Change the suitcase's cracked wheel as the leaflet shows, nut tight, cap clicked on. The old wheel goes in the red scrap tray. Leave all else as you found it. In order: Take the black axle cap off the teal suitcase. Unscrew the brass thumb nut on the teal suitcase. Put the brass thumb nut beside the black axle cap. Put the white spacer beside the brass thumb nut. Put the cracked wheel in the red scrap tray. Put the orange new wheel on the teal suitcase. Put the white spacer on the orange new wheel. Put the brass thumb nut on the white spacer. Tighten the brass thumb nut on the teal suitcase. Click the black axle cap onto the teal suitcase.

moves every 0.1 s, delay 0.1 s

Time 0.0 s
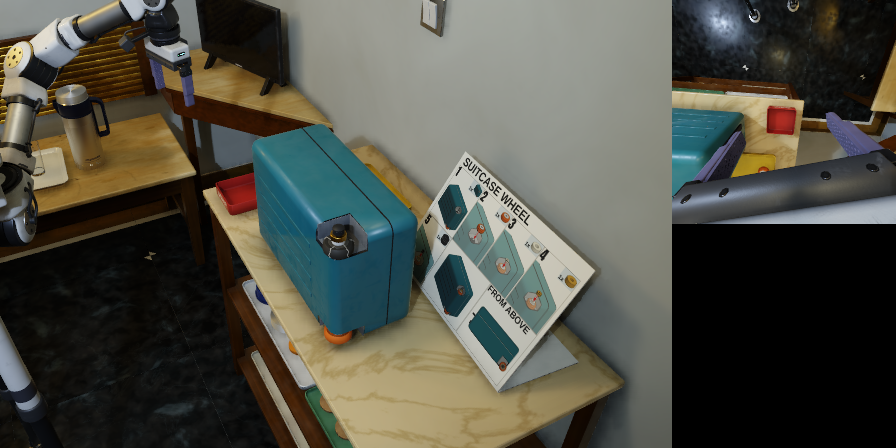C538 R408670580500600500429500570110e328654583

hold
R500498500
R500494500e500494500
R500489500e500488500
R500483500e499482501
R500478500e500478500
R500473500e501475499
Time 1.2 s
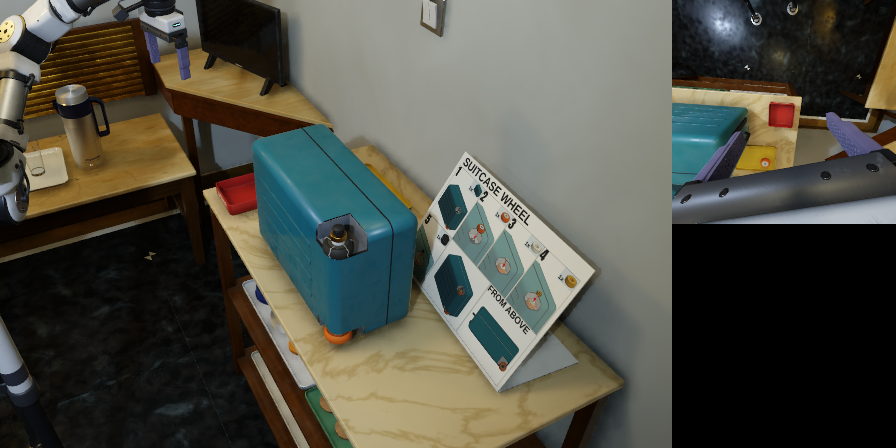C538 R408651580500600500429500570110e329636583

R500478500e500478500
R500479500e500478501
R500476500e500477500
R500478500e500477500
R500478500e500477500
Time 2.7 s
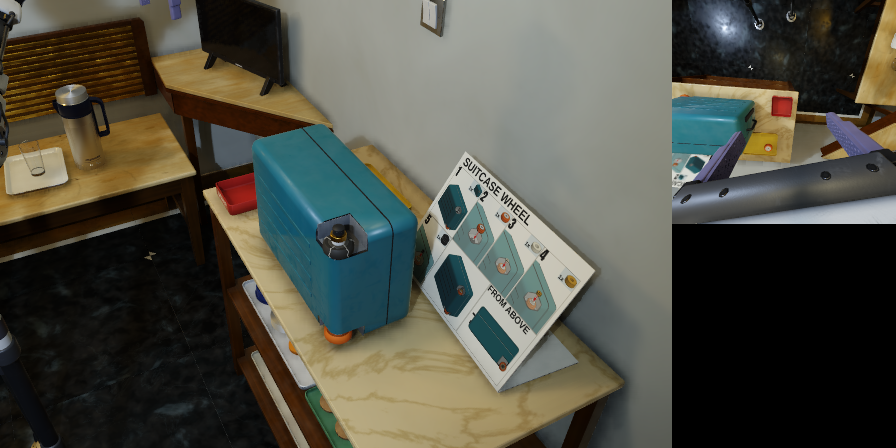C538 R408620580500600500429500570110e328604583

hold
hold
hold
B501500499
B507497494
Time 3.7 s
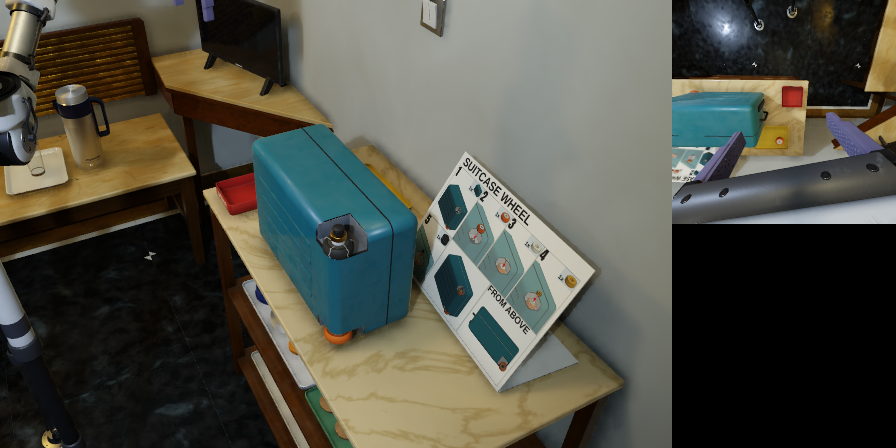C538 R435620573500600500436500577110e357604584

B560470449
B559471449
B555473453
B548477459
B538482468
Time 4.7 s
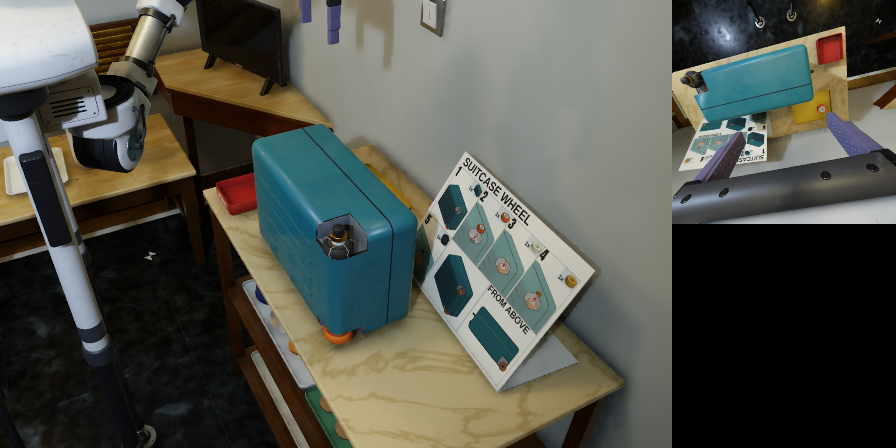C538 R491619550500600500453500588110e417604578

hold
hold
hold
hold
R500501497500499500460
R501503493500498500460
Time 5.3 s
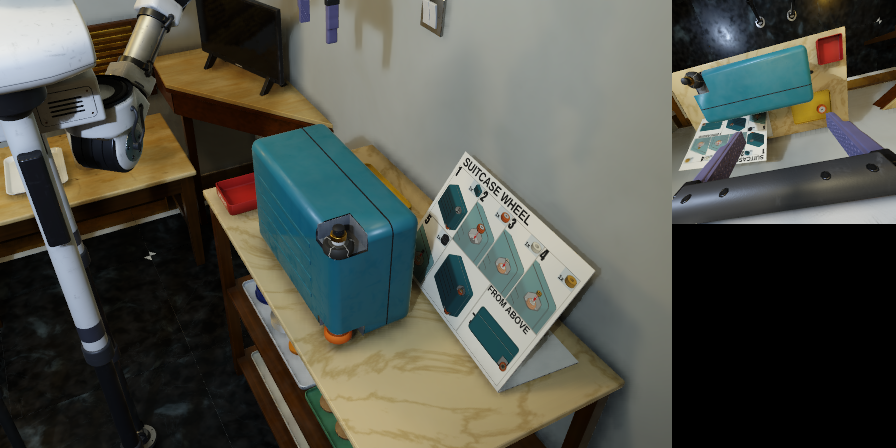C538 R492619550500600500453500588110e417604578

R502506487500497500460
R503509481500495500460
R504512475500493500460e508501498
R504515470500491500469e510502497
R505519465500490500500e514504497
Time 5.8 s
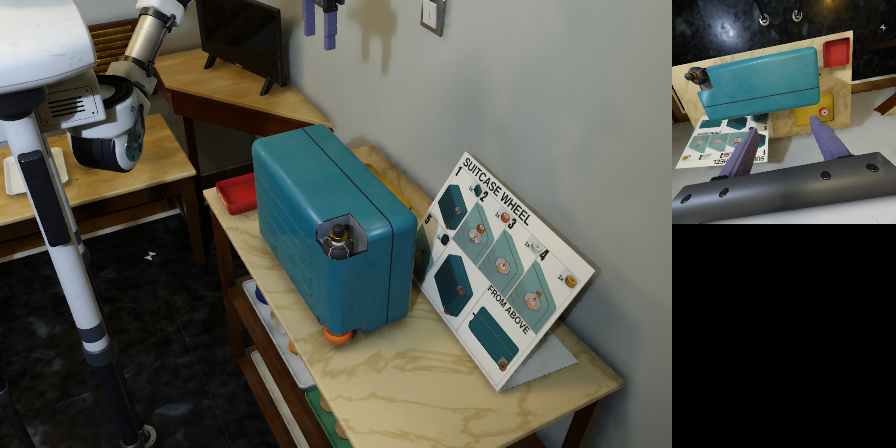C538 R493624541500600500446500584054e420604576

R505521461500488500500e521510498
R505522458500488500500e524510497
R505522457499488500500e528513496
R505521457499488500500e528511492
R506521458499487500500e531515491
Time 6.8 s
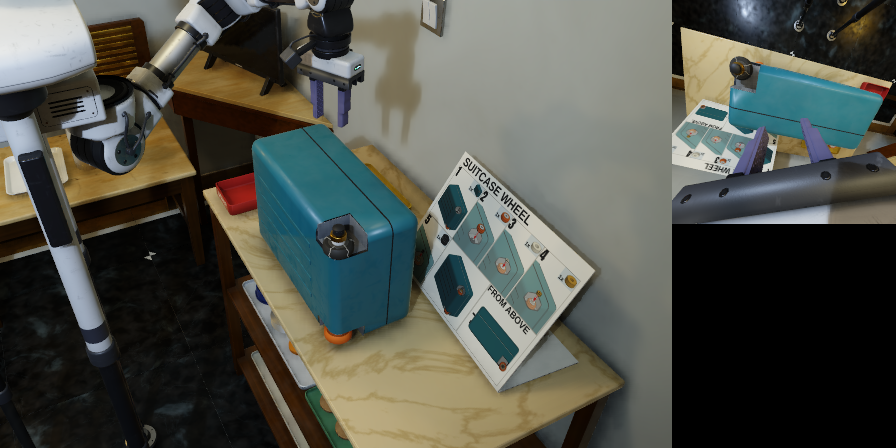C538 R499645500499600500416499555044e447613567

R504521458500488499500e528511479
R504522458499488499500e528513478
R505523459499488500500
R504525465499489500500
R503527472500491500500e518511484
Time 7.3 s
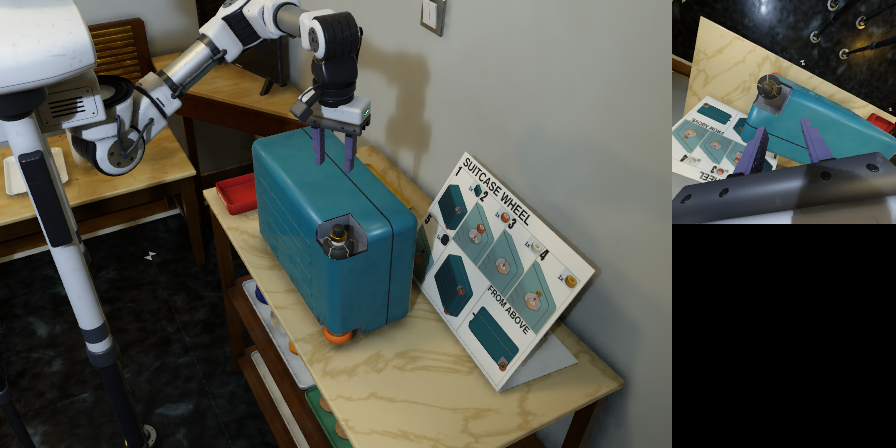C538 R501656480499600500407499536044e459616556

R502527484500494500500e517522493
R502526493e512523500
R501522499
R499517500
R499511500
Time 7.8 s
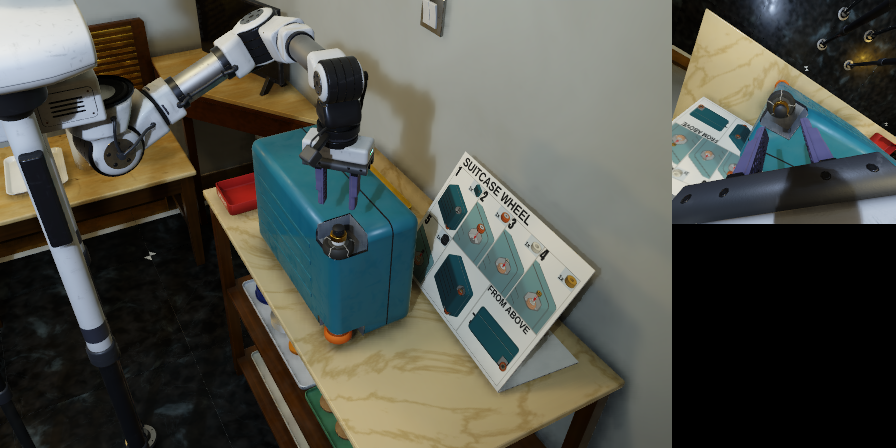C538 R502669474499600500404499529044e464624554

R500506500
hold
hold
hold
hold
R500503499500500499487
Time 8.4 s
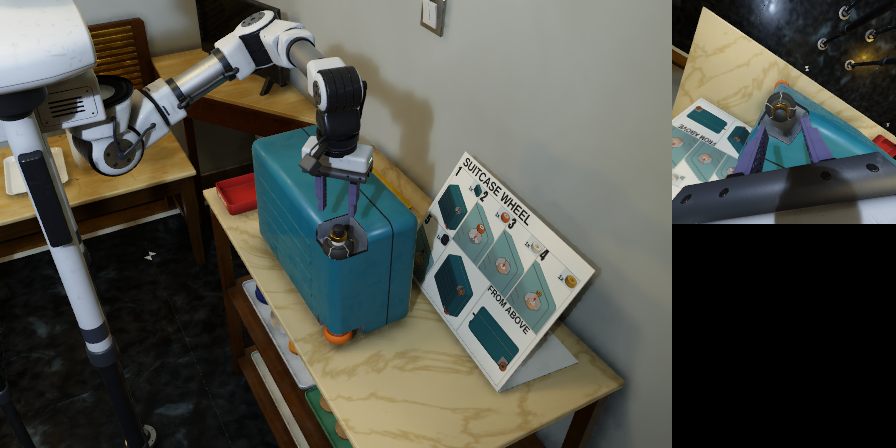C538 R502671474500600500404499529044e464625555

R500506498
R500509496
R501512496
R501515496
R500516497
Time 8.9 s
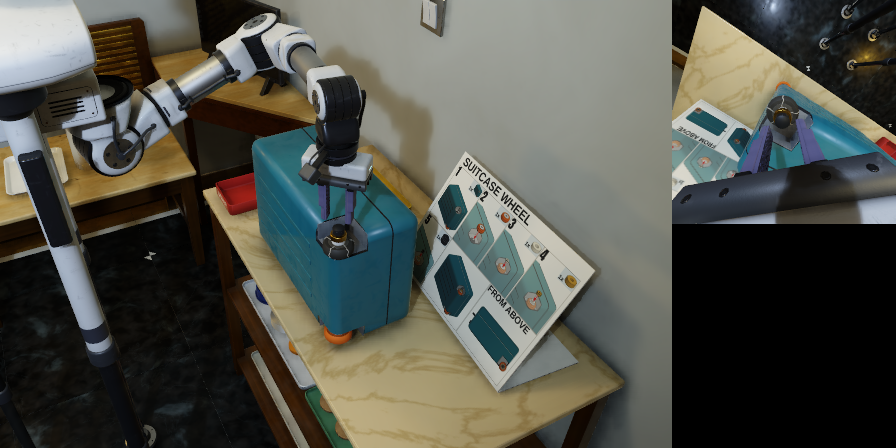C538 R502676472500600500404500529031e466627554

R500514498499500500500
R500512500
R500508501
R499505500
hold
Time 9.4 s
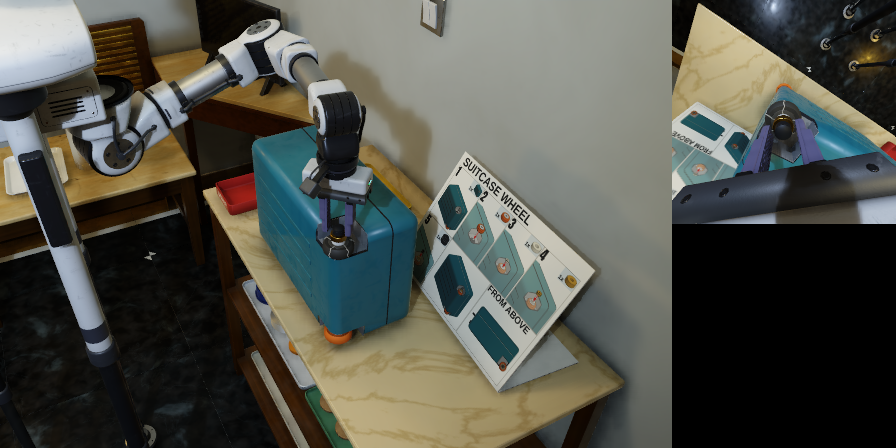C538 R502681472500600500404500529031e466630555

R500501500
hold
hold
R501500500500500500468
R502501500
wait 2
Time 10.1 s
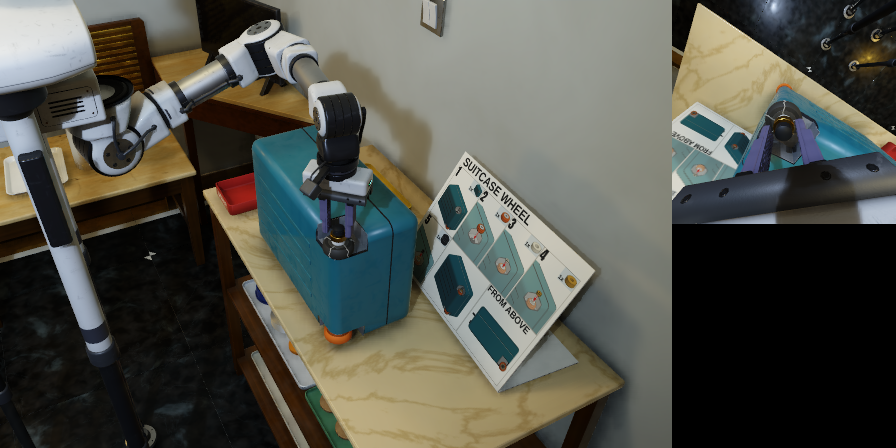C538 R503681472500600500404500529029e466630555

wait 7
R500499500
R500498500
R500497500
R500496499
R500495499
R500496500
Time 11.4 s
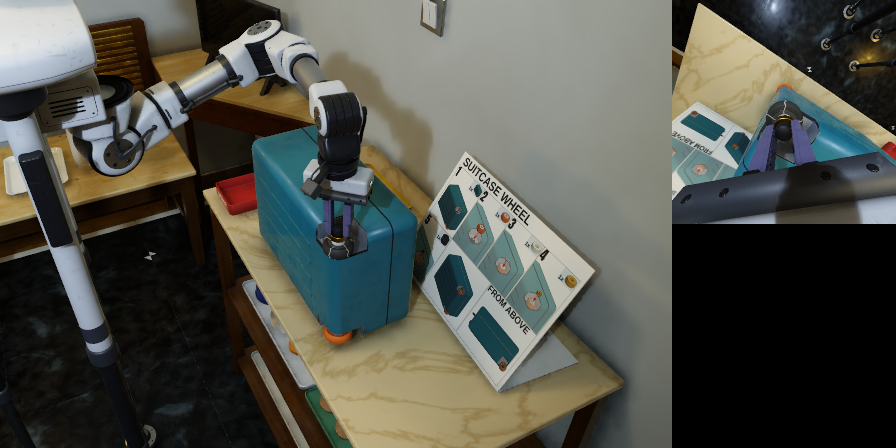C538 R503680472500600500404501529021e466629554

R500497500
R500497500
R500496500
R500495500
R500494500
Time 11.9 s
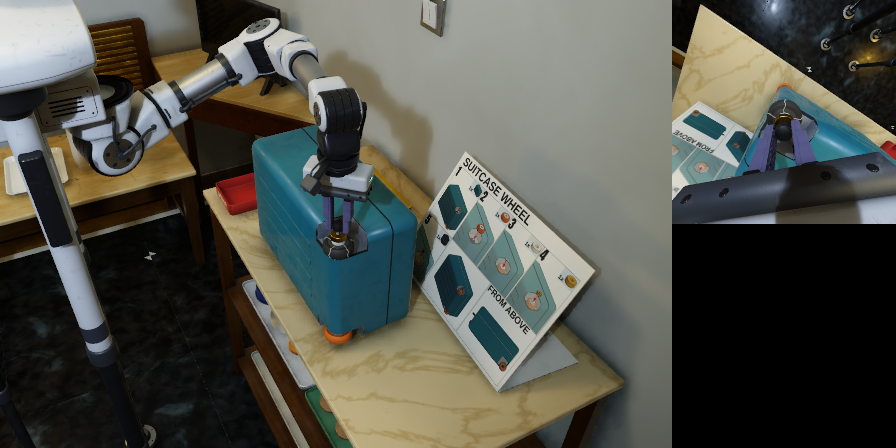C538 R503678472500600499404501529021e466628554

R500494500
R500494500
R500495500
hold
hold
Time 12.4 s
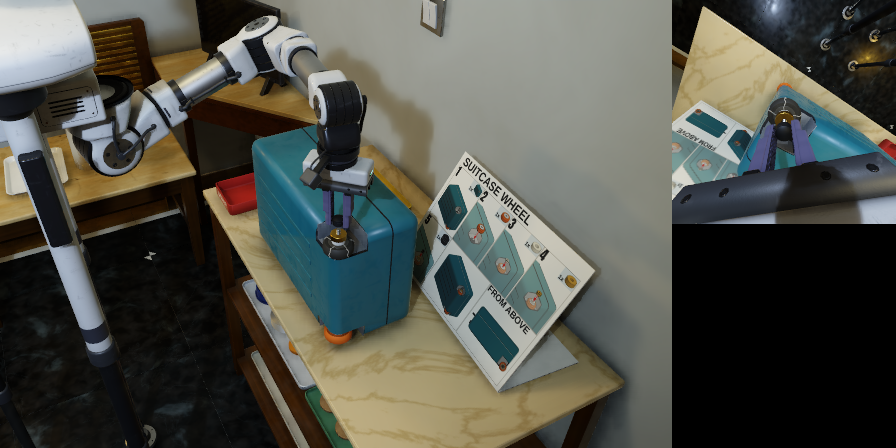C538 R503676472500600500404500529021e466627554

hold
R500500503
R499500506
R498500513
R496499520
R494499529
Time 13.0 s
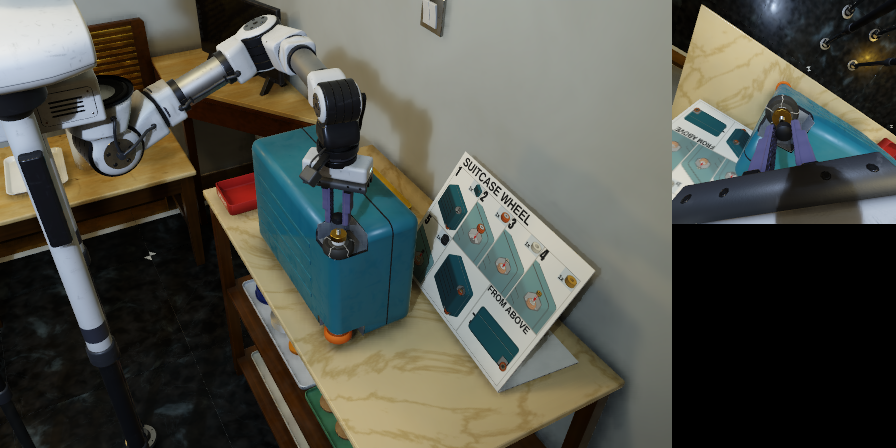C538 R502676475500600500404501529021e463628558

R491499535
R491501541
R491501544
R492501546
R493499546
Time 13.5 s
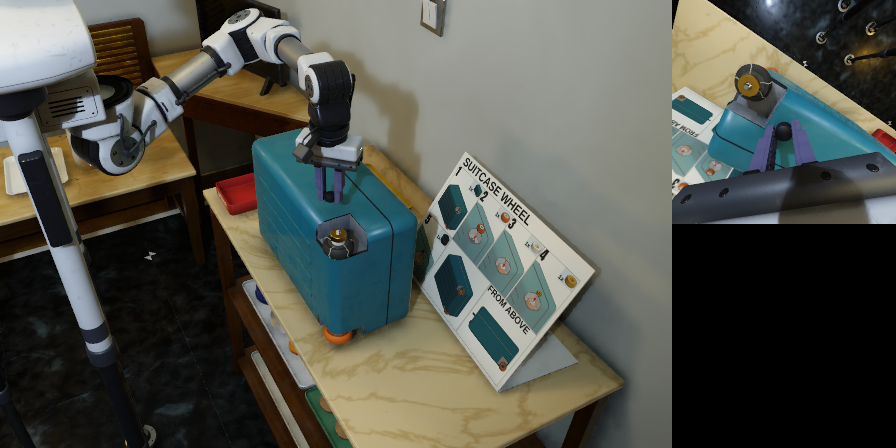C538 R498676494501600499404501529021e450630573

R494499546
R493499546
R494500544
R494501540
R495504532
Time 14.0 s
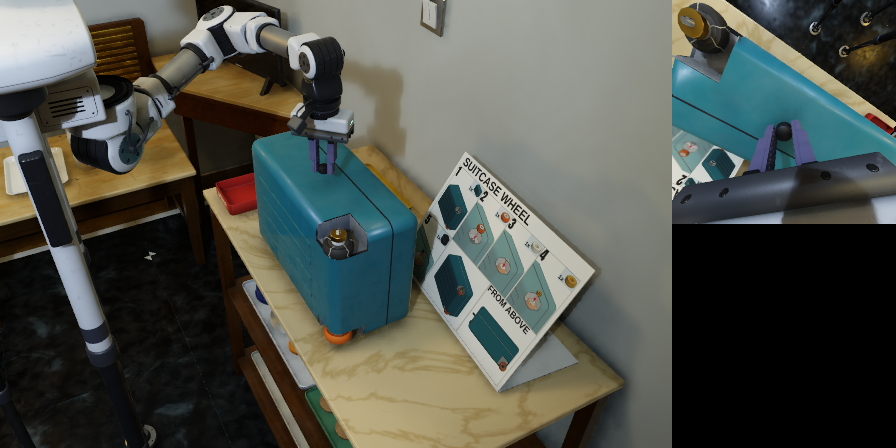C538 R494676518500600499404501529021e435634585

R495508525
R497512514
R498513506
R499510500501500500500
R500506499
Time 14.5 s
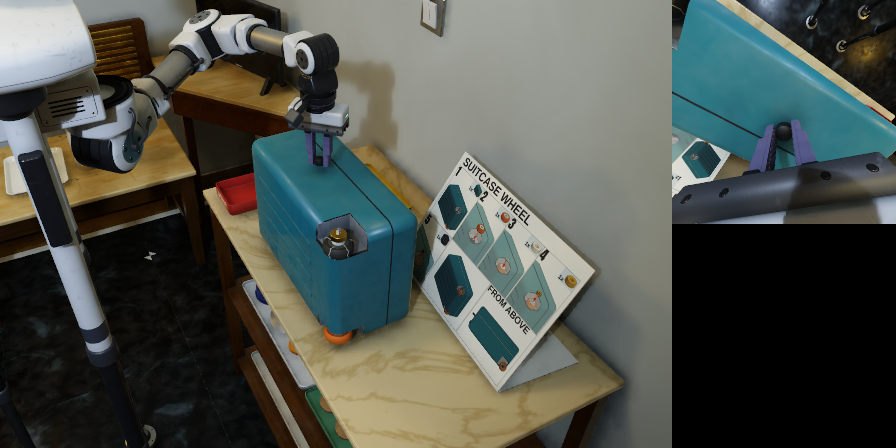C538 R492680525500600500404500529021e430637589

hold
hold
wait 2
R500501500
hold
R499502500
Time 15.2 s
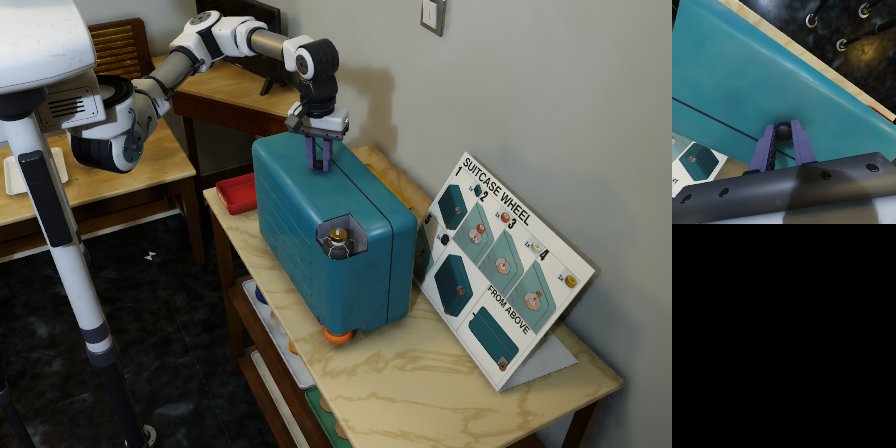C538 R492682525500600500404500529021e430638589

R499502500
R500502500
R500502500
R500502500
R500502500
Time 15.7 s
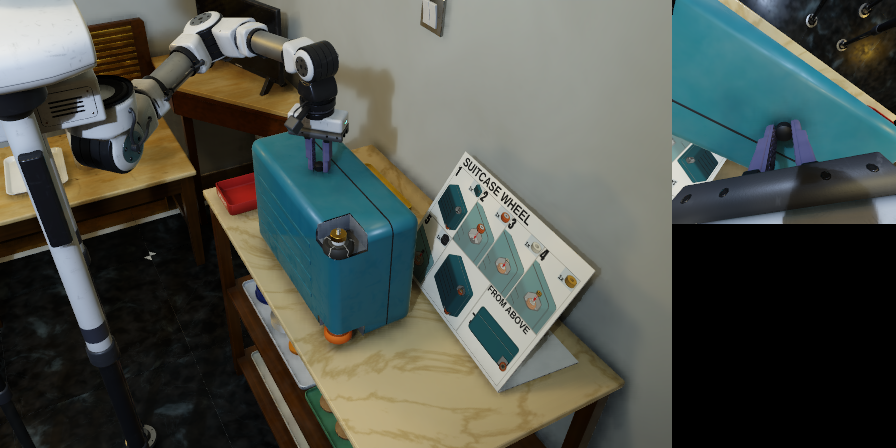C538 R492683525500600500404500529021e430638589

hold
R500501500
R501501500
R501502500
R501502500
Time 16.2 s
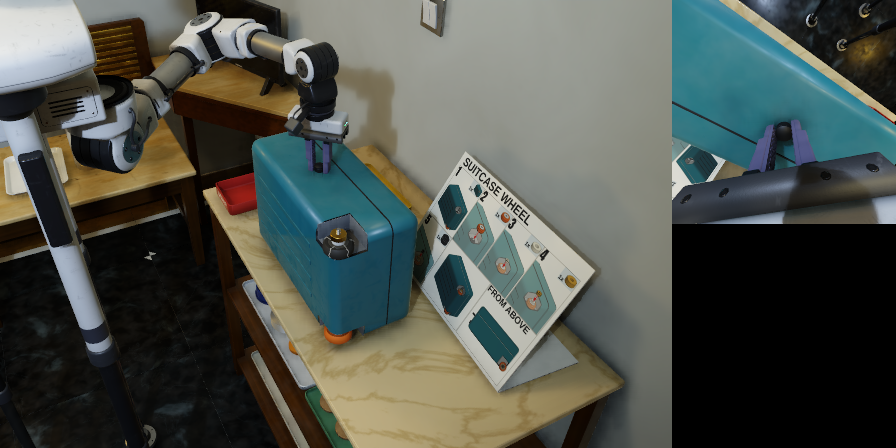C538 R492683525501600500404500529021e430638589

R500503500
R500500500
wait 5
R500500500500500500521
hold
hold
hold
hold
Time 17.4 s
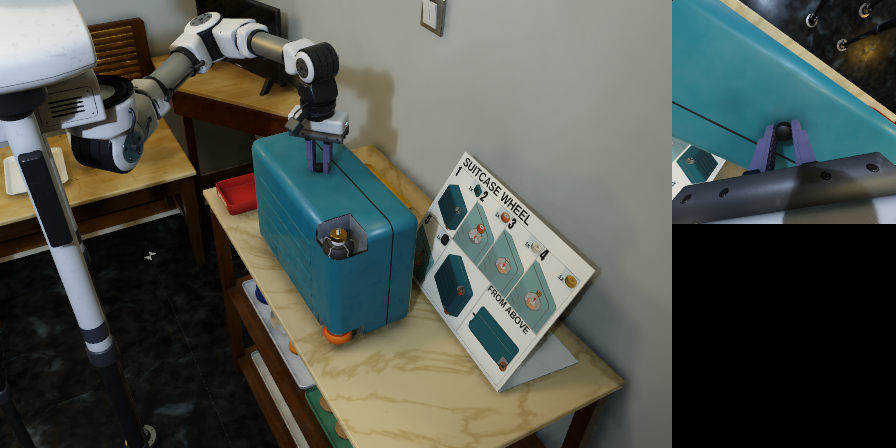C538 R492683525500600500404500529029e430638589

hold
hold
hold
R500497500
R500494500
R499488500
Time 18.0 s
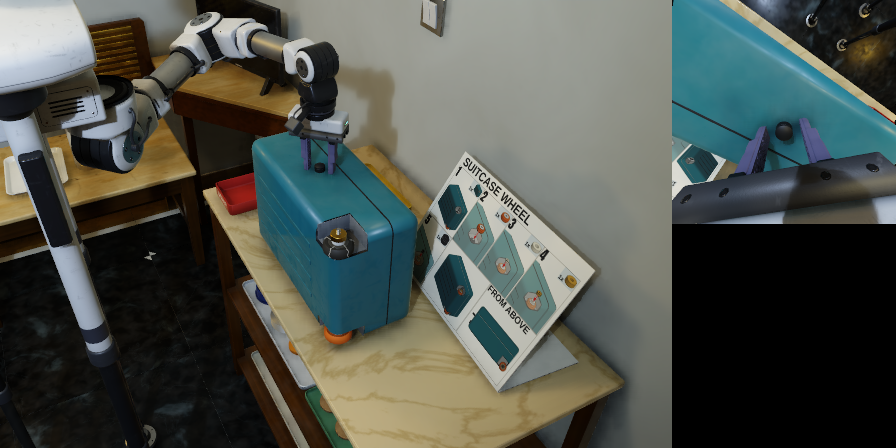C538 R492682525501600500404500529042e430638589

R499485499
R501483493
R503484485
R505489475
R507495469
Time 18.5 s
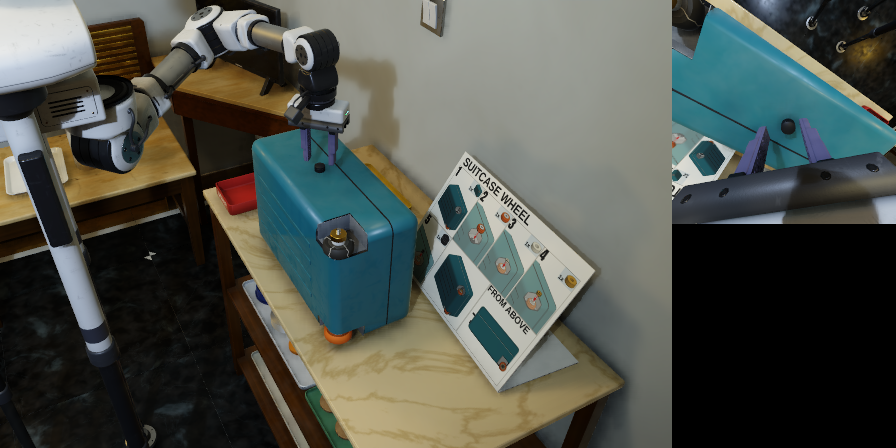C538 R493675520500600500404500529042e434633586

R507500464
R507501463
R506501462
R506501463
R505501463
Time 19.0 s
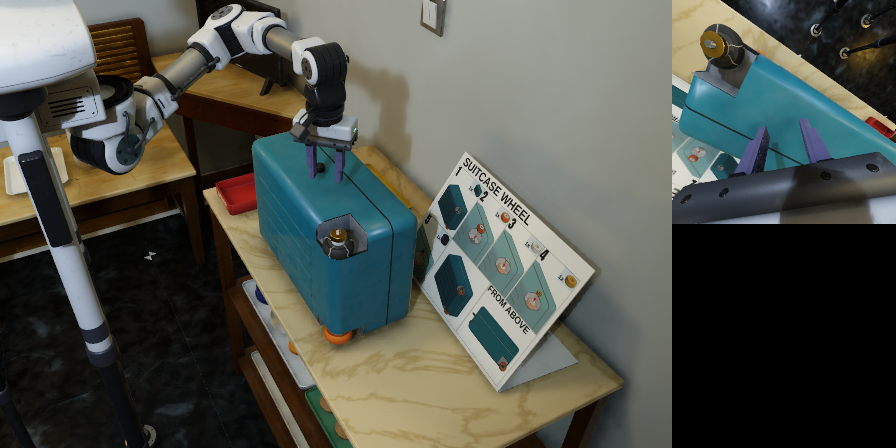C538 R497675501500600500404500529042e447630576

R505501464
R506500464
R507499464
R507499464
R506500464
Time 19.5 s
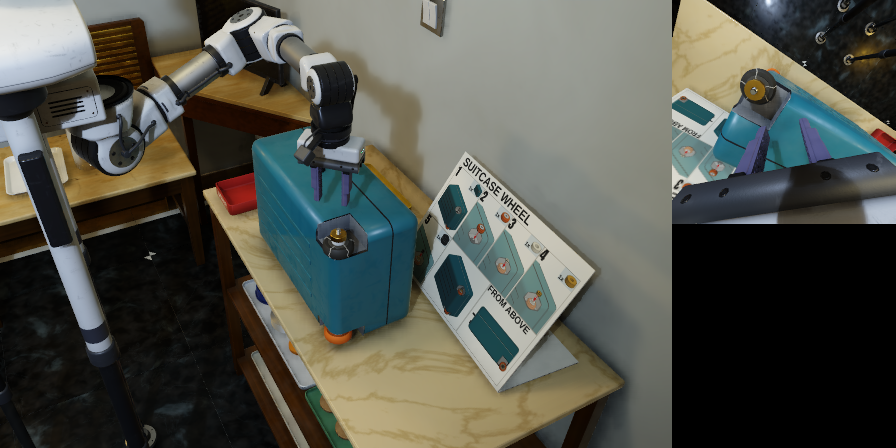C538 R500675483500600500404500529042e459627563

R506503468
R506508473
R504514483
R502518493
R501518499
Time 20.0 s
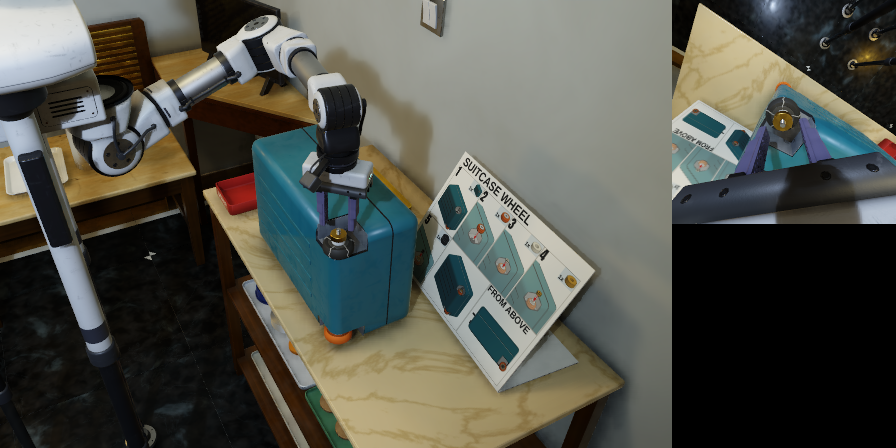C538 R503680472500600500404500529042e466628554

R501514500
R499509499
R499505499
hold
hold
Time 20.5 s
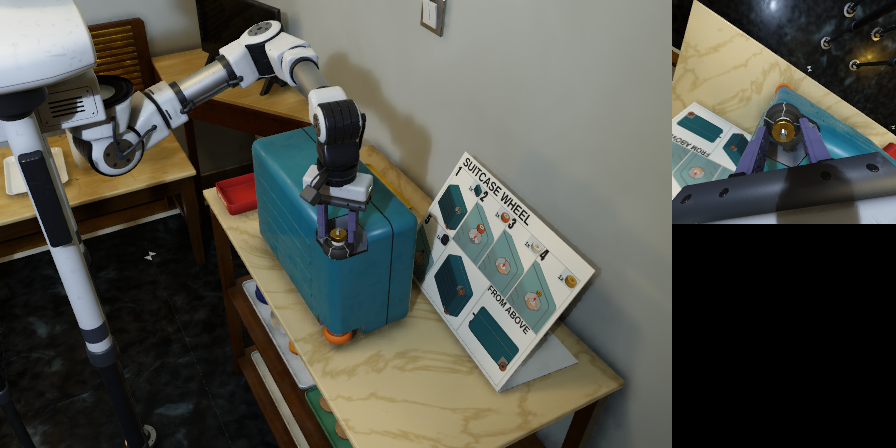C538 R503684472500600500404500529042e466630555

hold
R500500500500500500460
R500500500500500500460
R500500499500500500460
hold
hold
R500500500500500500471
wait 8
R500500500500500500504
hold
hold
hold
hold
hold
R500500500500496500500
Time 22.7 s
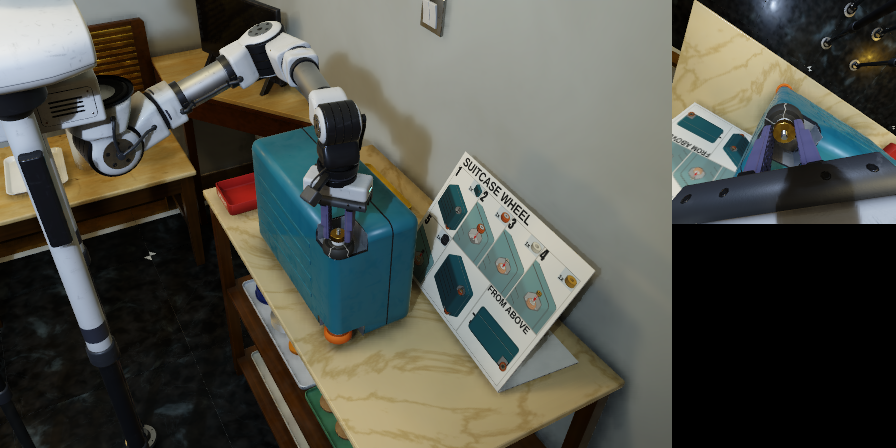C538 R503684472500600500404500529028e467630554

R500500500500488500500
R500500500500480500500
R500500501500476500500
R500500501500476500500
R500500501500477500500
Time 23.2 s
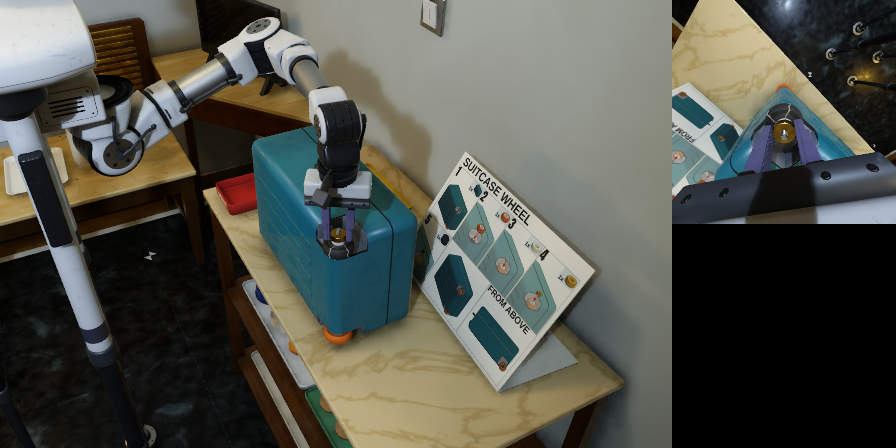C538 R503684472500600500400500500028e466628554

R500500500500477500500
R500500500500477500500
R500500500500477500500
R500500500500477500500
R499500500500478500500
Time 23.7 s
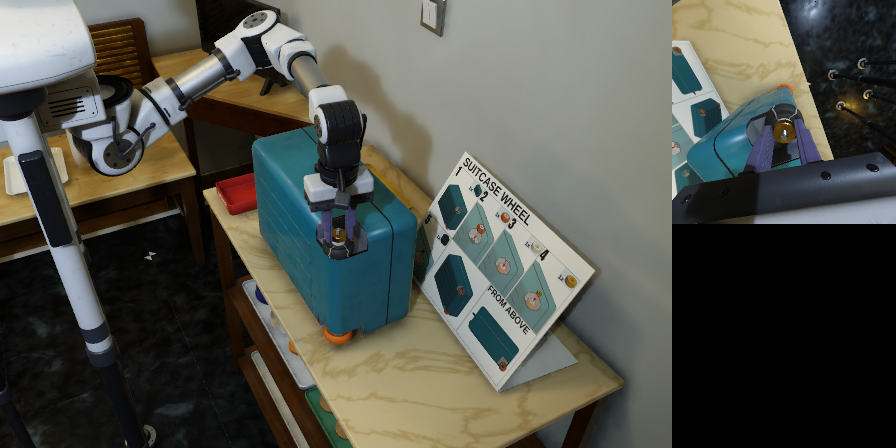C538 R503684472500600500409500458028e465624553

R499500500500478500500
R500500500500478500500
R500500500499479500500
R500500500499486500500
hold
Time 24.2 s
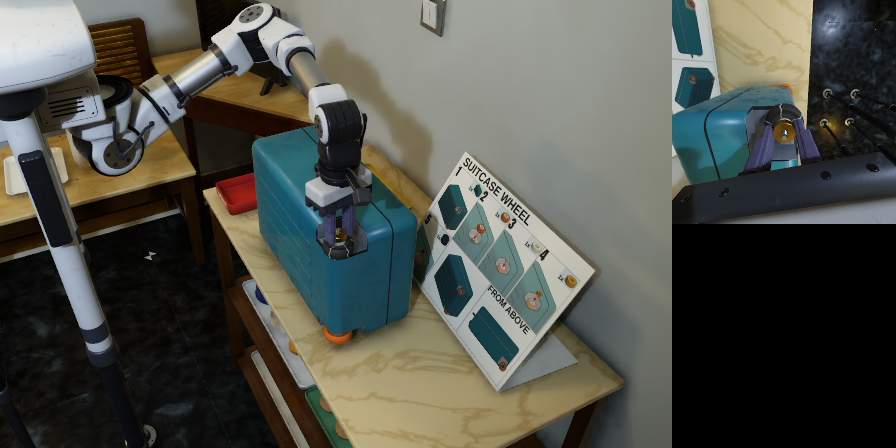C538 R503684472501600500426500433028e463621553

hold
hold
R500500500500488500500
R500500500500465500500
R500500500500446500500
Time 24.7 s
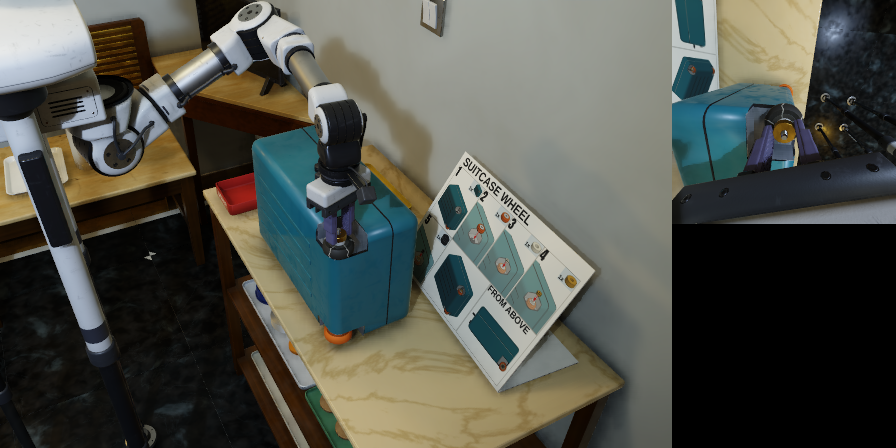C538 R503684472501600500442500419028e463619552

R500500501500438500500
R500500501500437500500
R500500501499437500500
R499500500499437500500
R499500500500437500500
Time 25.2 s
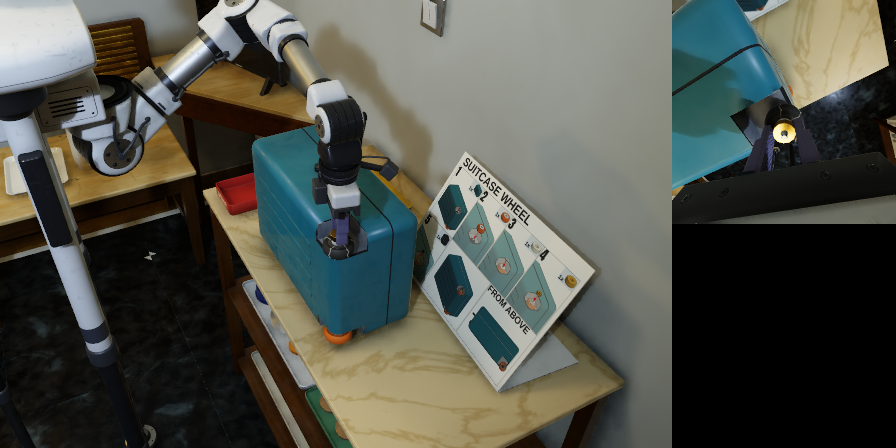C538 R503684472500600500544500410028e458608548

R499500500500437500500
R499500500500438500500
R499500500500442500500
R499500500500461500500
hold
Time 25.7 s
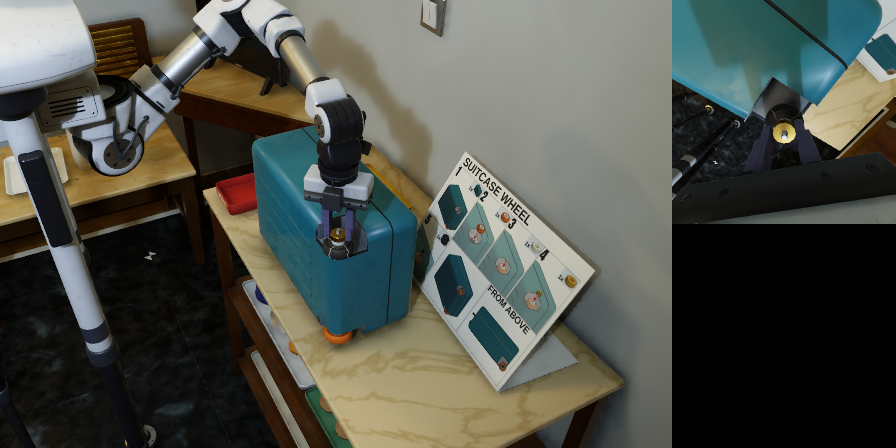C538 R503684472500600500599500485028e457606548

hold
hold
R500499499500500500500e502504502
R500498499e503505502
Re502504502
hold
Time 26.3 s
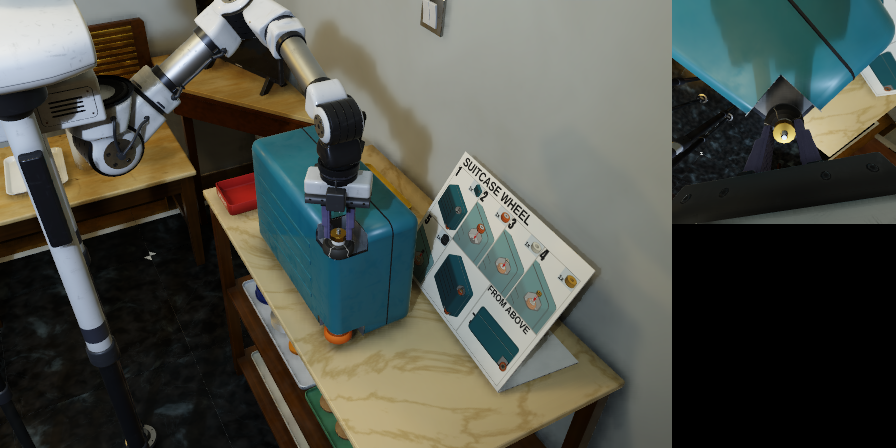C538 R503684472500600501599500487028e458608549

hold
R500500500500500500516
hold
hold
hold
hold
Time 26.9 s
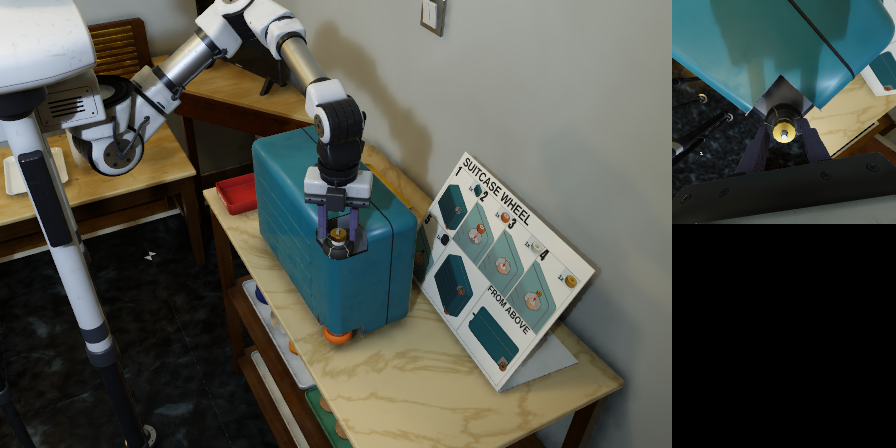C538 R503684472500600501599500487044e458608549

hold
hold
R500500500500513500500
R500500499500537500500
R499500500500557500500
R499500500500564500500
